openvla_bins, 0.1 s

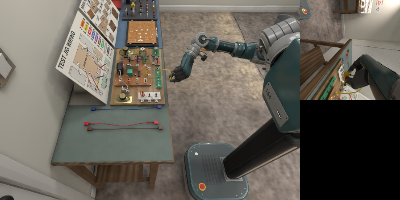R 111 -110 904, -78 43 44, 13 81 -57, 3, tips 15 34 124, 16 59 125, 7 45 63, -10 43 56, -22 41 51. Base. Camera 1550, 1 -57 -82

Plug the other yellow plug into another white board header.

122 131 124 128 129 132 0 128 128 128 128 128 128 128 128 128 128 128 128 128 128 128 128 128 128
